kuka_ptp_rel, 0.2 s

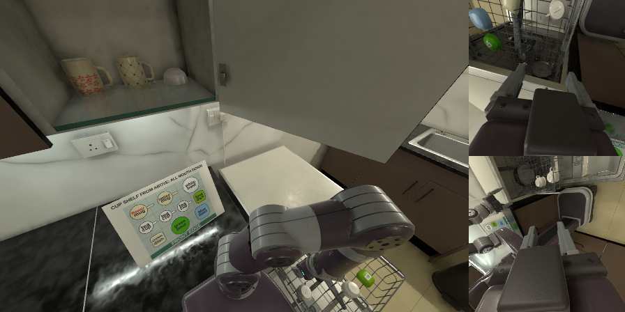R joints 59 37 12 93 -157 -79 109, 289 -404 1006, 1 70 -71, -1 -71 -70, 42. L joints -30 26 28 125 78 -16 -142, 328 105 876, 20 20 -96, -98 7 -19, 84. Torso joints 729. Base. Head 60 40. Camera -16 71 1615, 38 66 -64, 87 -50 0

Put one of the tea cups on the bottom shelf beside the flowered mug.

L: PTP_REL {A1 -0.22, A2 3.72, A3 1.26, A4 -5.13, A5 -8.08, A6 6.63, A7 -3.45}
